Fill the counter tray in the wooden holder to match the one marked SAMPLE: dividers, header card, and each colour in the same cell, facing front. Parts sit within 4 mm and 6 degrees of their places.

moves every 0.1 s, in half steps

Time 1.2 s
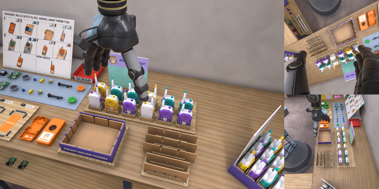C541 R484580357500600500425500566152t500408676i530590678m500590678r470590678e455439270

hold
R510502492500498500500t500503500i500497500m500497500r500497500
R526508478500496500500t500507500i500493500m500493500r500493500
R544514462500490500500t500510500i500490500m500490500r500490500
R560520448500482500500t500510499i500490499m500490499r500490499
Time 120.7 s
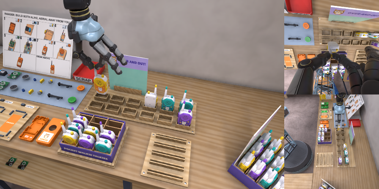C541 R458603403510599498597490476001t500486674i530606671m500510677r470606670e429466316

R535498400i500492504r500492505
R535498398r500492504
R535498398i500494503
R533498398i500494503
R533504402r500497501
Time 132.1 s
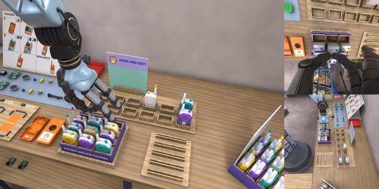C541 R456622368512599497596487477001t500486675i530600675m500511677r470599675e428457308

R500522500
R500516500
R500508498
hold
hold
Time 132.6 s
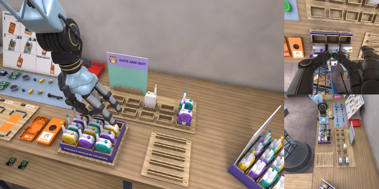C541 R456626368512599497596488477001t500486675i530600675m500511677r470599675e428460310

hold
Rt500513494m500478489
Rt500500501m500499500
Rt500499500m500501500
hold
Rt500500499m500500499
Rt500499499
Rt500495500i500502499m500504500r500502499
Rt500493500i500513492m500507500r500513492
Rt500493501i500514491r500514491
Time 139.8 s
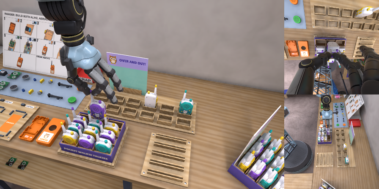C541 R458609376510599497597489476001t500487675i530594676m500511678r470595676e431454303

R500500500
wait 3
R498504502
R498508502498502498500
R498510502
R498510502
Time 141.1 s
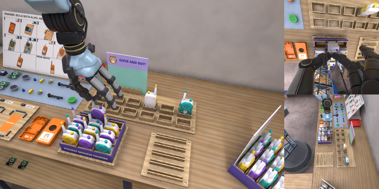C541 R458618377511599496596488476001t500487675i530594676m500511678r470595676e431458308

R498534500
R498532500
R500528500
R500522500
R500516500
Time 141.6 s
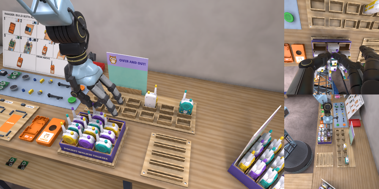C541 R458625377511599496596488476001t500487675i530594676m500511678r470595676e431463313

R500508500
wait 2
Rt500521490m500467482
Rt500507497m500488495
Rt500499500m500500501
Rm500501500
hold
Rt500500499m500500499
Rt500497500i500504498m500503499r500504498
Rt500493500i500512494m500506499r500512494
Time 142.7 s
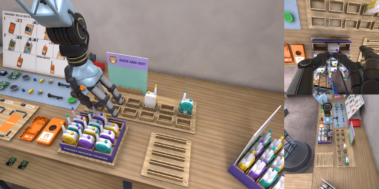C541 R458626377511599496596488476007t500484675i530595676m500515678r470595676e431463314

Rt500491500i500516491m500507499r500517491
Rt500495500i500520488m500504500r500516490
R500496500r500515489
R500472500t500501501i500510493m500499501r500513491
R502448500500492500500i500508494r500508494
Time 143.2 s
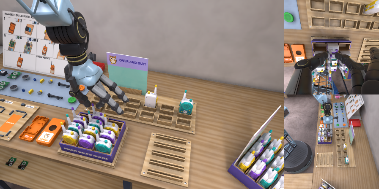C541 R458624377511599496596488475019t500478675i530617663m500520678r470619661e431462312

R514432506500464500500i500507495r500506496
R530432512498434500500
R546452520498420500500
R550474524500418500500
R552492526500418502500e582504483
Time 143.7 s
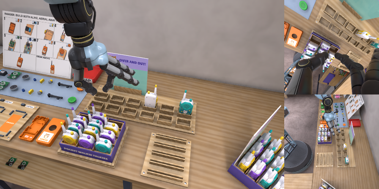C541 R466610381512599503594488532017t500479676i530625657m500519678r470625657e441455303

R554500526500418502500e590512487
R556506526500418500500e588520491
R554510526500418500500e588524491
R552510526500420502500
R554508526500422502500
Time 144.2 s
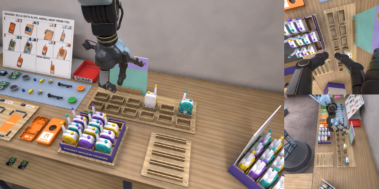C541 R480611388506599509544489589017t500479676i530624657m500519678r470625657e465461300

R554508526500422502500
R552510526500422502500
R552510526500422502500
R552510526502422500500
R552510526502422500500
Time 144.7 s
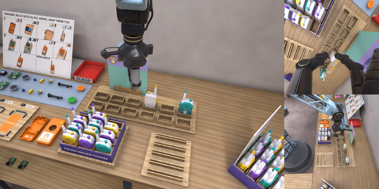C541 R494613395497599510471489595017t500479676i530624657m500519678r470625657e489473297

R550508526500424500500
R550510526500424500500e568570496
R550510526500424500500
R552514526500424500500
R558526532500426500500
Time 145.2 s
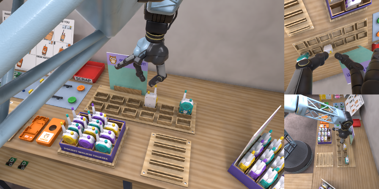C541 R508616402491599506415489551017t500479676i530624657m500519678r470625657e506492297

R558538532500438500500
R536546520500464500500
R512542508
R500524500
R498508500
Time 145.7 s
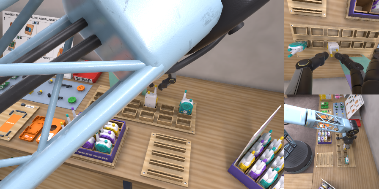C541 R516626407489599503403489523017t500479676i530624657m500519678r470625657e511507301

R500502500
hold
hold
R500500498
hold
hold
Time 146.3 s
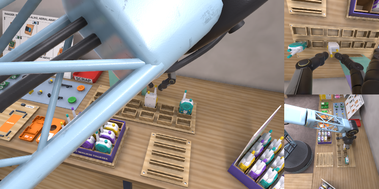C541 R516626407489599503403489524017t500479676i530624657m500519678r470625657e511506301

Rt500503500m500497500
Rt500506500m500494500
R498500498498500498500
Rt500506500m500494500
R500500500500500500500t500506500m500494500
Rt500501499m500498499
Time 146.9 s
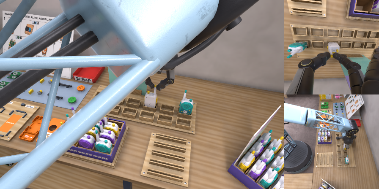C541 R516626406490599502403490524005t500485677i530624657m500513679r470625657e510506301

R502498500t500511495i500498501m500483492r500497503
R498492500t500521489i500495504m500468481r500493506
R498472500t500528484i500493506m500459473r500493506
R498450500500502500500t500527485i500492506m500460474r500492506
R492424498500516500500i500492506m500460475r500492506e490454482
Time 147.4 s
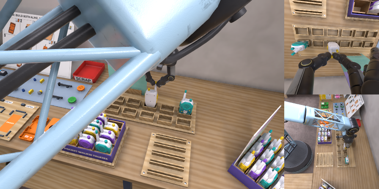C541 R516620407490599503404490524001t500487675i530618663m500511677r470617663e510503300

R478414494500534500500i500492506r500492506e482436476
R462426490500554500500i500492505r500492505
R448450486500568500500i500492505r500492505
R440472486500574502500i500492505r500494504
R436484484500576502500i500492505r500493504
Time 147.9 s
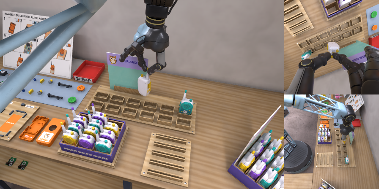C541 R505604404493599507429490569001t500487675i530605671m500511677r470606671e500483296

R434492484500574502500
R434496486500574500500r500498501
R434498484500574500500r500498501
R434498484500574500500
R434498484500574500500e426460511
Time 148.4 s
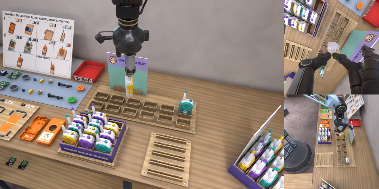C541 R488604400499599510491489599001t500487675i530599675m500511677r470600674e480468298

R434498486500574500500
R434498484500574500500i500499500m500459474r500498501
R432498486500574500500
R432498484500574500500
R434498486500574500500i500498501
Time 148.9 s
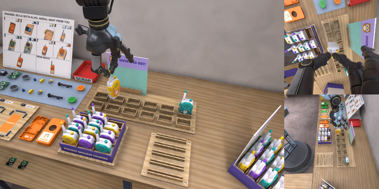C541 R470603396506599509558489581001t500487675i530598675m500511677r470598675e458459302

R434498486500574500500
R432498484500576500500
R432500482500578500500
R432498478500578500500
R436500468498578500500
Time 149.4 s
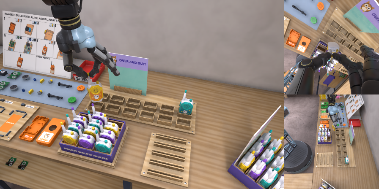C541 R451603392510599503597490521001t500487675i530596676m500511677r470598675e437456305

R448506448498574500500
R466512440500562500500e462484486
R482524454500536500500e484494496
R494530478
R500524494498502500500
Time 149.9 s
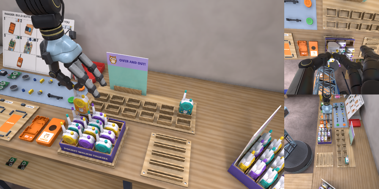C541 R443608380510599498597490476001t500487675i530596676m500511677r470598675e428454304

R500510500
hold
hold
hold
hold
hold
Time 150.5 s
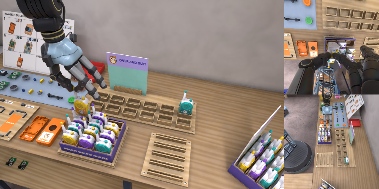C541 R443609380510599497597490476001t500487675i530596676m500511677r470598675e428454305

R498504500500500498500
R496508502498500496500
R496510502
R500512500
R502516498
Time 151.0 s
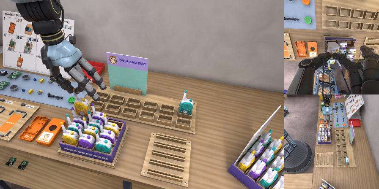C541 R442612380512599496596488476001t500487675i530596676m500511677r470598675e426456306

R502518498
R500524500
R500528500
R500532500
R500536500
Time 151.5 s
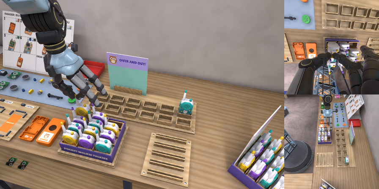C541 R442620380512599496596488476001t500487675i530596676m500511677r470598675e426460311

R502534498
R502528498
R500522500
R498516500
hold
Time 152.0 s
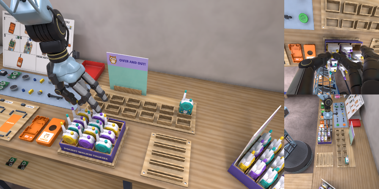C541 R442626380512599496596488476001t500487675i530596676m500511677r470598675e426464315

R500502498
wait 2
Rt500520490i500499500m500468482
Rt500507497m500488495
Rt500499500i500501500m500499500
Ri500501500m500501500
hold
Rt500500499
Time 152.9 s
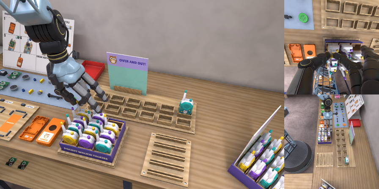C541 R442626380512599496596488476005t500485675i530597676m500514678r470598675e426464315

Rt500497500m500502500
Rt500494500i500509495m500505500r500509495
Rt500492501i500516491m500507500r500515491
Rt500495501i500520487m500504500r500516490
R500496500t500498500i500518487r500514490
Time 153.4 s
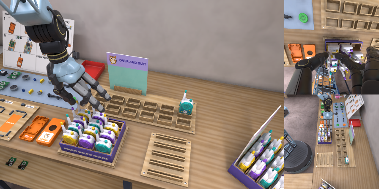C541 R442626380512599496596488476018t500478676i530611668m500520678r470611668e426464315

R502474500r500512490
R510450502i500508494r500509492
R540442506r500506495
R574452513i500502498
R598474519r500502499
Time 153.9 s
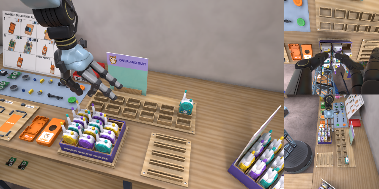C541 R453615383512599497596488476018t500478675i530622659m500520678r470624657e430459309

R606492519i500503497e564512506
R608502519
R610504519502500500500
R608504519
R608502519
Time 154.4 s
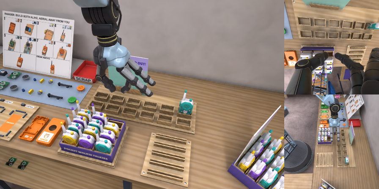C541 R483615388511599497596488476018t500478675i530622659m500520678r470624658e447464312

R608504519
R608504519
R608504519
R608502521502500502500
R606504519
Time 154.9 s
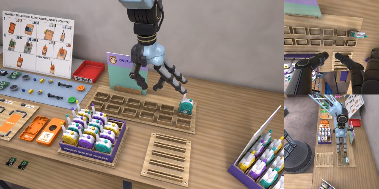C541 R512616393510599497597490476018t500478675i530622659m500520678r470624658e463473314

R608504519
R608504519e562548506
R606506519e562552504
R604516517
R590528517
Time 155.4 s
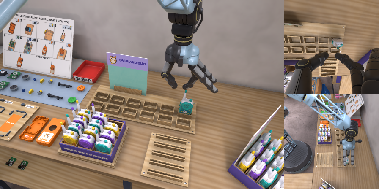C541 R541619398510599497597490476018t500478675i530622659m500520678r470624658e480488316

R556540512
R522542504
R502526500
R498510500
R498504500
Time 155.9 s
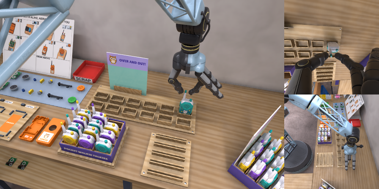C541 R546626399510599497597490476018t500478675i530622659m500520678r470624658e485496319

hold
hold
hold
Rt500501500i500503497m500498500
R498500500t500504500m500495500
hold
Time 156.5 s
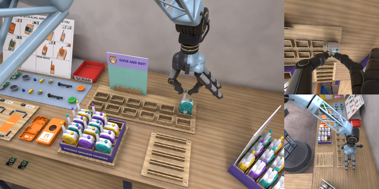C541 R546626399510599497597489476013t500480675i530622660m500517678r470624658e484496319

Rt500504501i500503497m500495500
Rt500504501m500495500
Rt500504500m500495500
R500498498t500505500m500495500
R500492498t500506498i500503497m500492497
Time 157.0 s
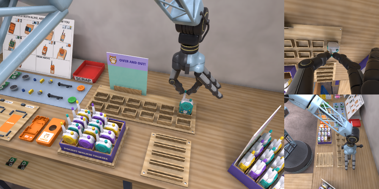C541 R546626399510599497597489476005t500484676i530621660m500513679r470624658e484496319

R500470500t500516492i500500499m500476487r500497502
R498444500t500525486i500497503m500462476r500494505
R486418494t500527485i500494505m500459473r500491507
R470408488i500494505r500493505
R442424478t500526486i500493505r500495503
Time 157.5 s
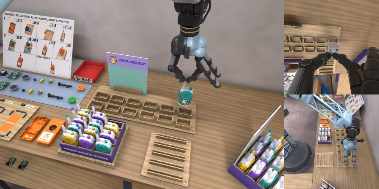C541 R541608398511599498597489476001t500487675i530613667m500511678r470609670e480485314

R418452469m500459474r500499501
R402476463i500496503r500501499
R398490461i500495503e452440472
R396498461
R398500461i500498501
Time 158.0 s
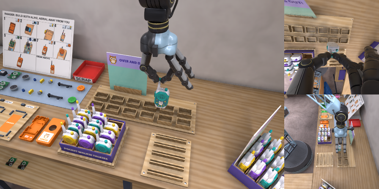C541 R514604387511599498597489476001t500487675i530606672m500511678r470603673e466467307

R394498463i500497501
R394498463i500496502r500505497
R396498461
R398500461i500495503
R400504461
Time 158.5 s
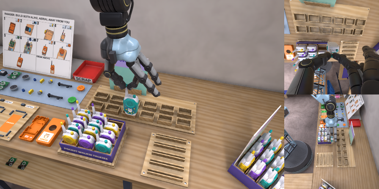C541 R486603377511599498596489476001t500487675i530600674m500511678r470607671e450455301

R406512465
R432522476
R462528486
R486522494
R498512498
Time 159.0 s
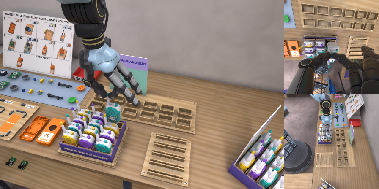C541 R473609372511599497597489476001t500487675i530598675m500511678r470608671e442453300

hold
hold
hold
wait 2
R496504500500500498500
R494508502498500494500
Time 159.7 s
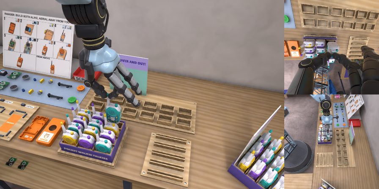C541 R473609372511599497596489476001t500487675i530598675m500511678r470608670e442454301

R494512502
R498512500
R502514498
R500518498
R498524500
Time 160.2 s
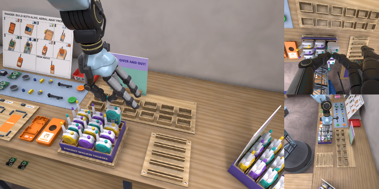C541 R472614373513599496596487476001t500487675i530598675m500511678r470608670e441456304

R500530500
R502532500e510518518
R500534500
R500534500
R500530500
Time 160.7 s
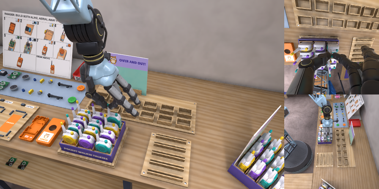C541 R472623373513599496596487476001t500487675i530598675m500511678r470608670e442461309

R500522500
R500516498
hold
hold
R502502500t500525487i500500499m500458473
